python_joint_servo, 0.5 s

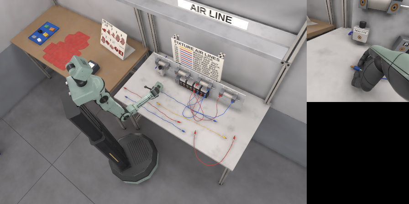R joints -15 5 85 35 -60 -16, 524 272 -1, -22 38 -90, 87 50 0, 11, tips 22 35 129, 24 78 131, 8 53 90, -13 49 79. Torso joints 805. Base. Camera 254 -1001 1925, 9 51 -86, 90 -41 -15
arm.servo_j([-0.266, 0.081, 1.481, 0.604, -1.047, -0.273])
arm.gripper.move(0.011)
arm.move_thumb(0.022, 0.035, 0.129)
arm.move_index(0.024, 0.078, 0.131)
arm.move_middle(0.008, 0.053, 0.090)
arm.move_ring(-0.013, 0.049, 0.079)
torso.move(0.805)
base.move(0.000, 0.000, 0.000)

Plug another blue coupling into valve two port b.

arm.servo_j([-0.266, 0.083, 1.469, 0.607, -1.039, -0.279])
arm.gripper.move(0.009)
arm.move_thumb(0.022, 0.037, 0.128)
arm.move_index(0.023, 0.075, 0.130)
arm.move_middle(0.007, 0.053, 0.089)
arm.move_ring(-0.013, 0.048, 0.079)
